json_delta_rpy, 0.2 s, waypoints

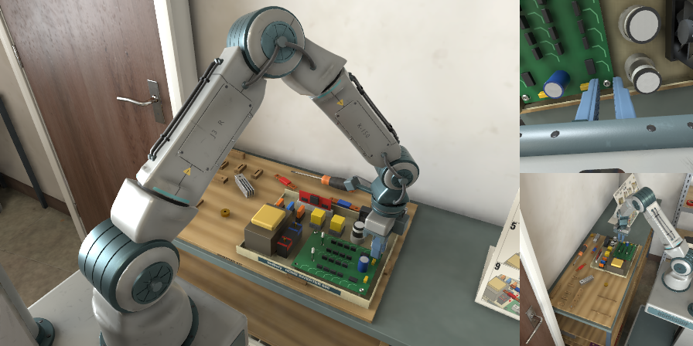R 498 -251 48, 0 0 -100, 100 -5 0, 16. Base. Camera -158 -390 702, 67 47 -57, 56 -83 -2

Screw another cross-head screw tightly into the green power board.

{"arm": {"position": {"x": 0.1, "y": -0.1, "z": -0.1}, "rotation": {"roll": 0.7, "pitch": 0.1, "yaw": 30.0}}, "base": {"forward": 0.0, "left": -0.1, "turn_left": 0.0}}
